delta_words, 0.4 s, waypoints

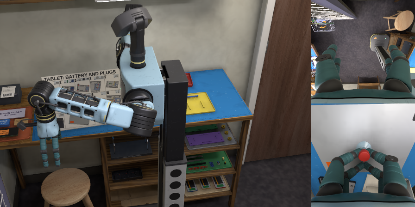R -109 1321 1965, 0 100 -1, 40 0 -92, 5, tips 19 -9 130, 19 13 130, -19 7 127, -19 -3 127. L -336 886 960, 0 100 0, -16 0 99, 112, tips 19 66 131, 19 -66 131, -19 -66 131, -19 66 131. Base. Camera 2227, 0 59 81, 100 -1 0

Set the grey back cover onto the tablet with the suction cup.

R left 22 up 1 away 40 ccw 12 close 5t500521489i500464475m500474482r500526481 L right 0 B500500500
